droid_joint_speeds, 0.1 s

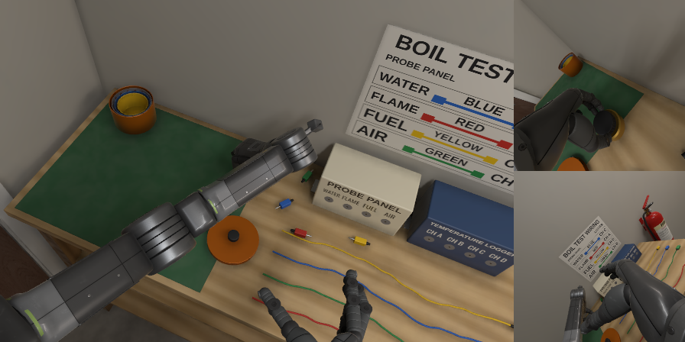R joints 42 3 -41 137 0 -90 113, 414 59 358, 43 89 -18, 90 -44 -3, 96, tips 15 -12 123, 21 106 124, 4 106 125, -13 107 122, -28 104 102. L joints 66 13 -23 34 -10 -101 96, 614 400 52, 0 0 -100, 17 -98 0, 45, tips 15 -16 124, 24 -76 126, 6 -75 125, -10 -40 66, -22 -39 59. Torso joints 329. Base. Camera 218 -16 887, 40 40 -82, 78 -62 7

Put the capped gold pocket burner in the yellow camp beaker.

[0.00, 0.00, 0.00, 0.00, 0.00, 0.00, 0.00, 0.00, 0.000, 0.000, 0.000, 0.000, 0.000, 0.000, 0.000, 0.000, 0.000, 0.000, 0.000, 0.000, 0.000, 0.000, 0.000, -0.01, -0.01, 0.00, -0.06, 0.00, 0.06, 0.02, 0.70, 0.000, -0.150, -0.019, -0.009, 0.067, -0.009, 0.000, 0.018, -0.019, 0.000, 0.000, -0.011, 0.000, 0.000, 0.000, 0.000, 0.000, 0.000, 0.00]
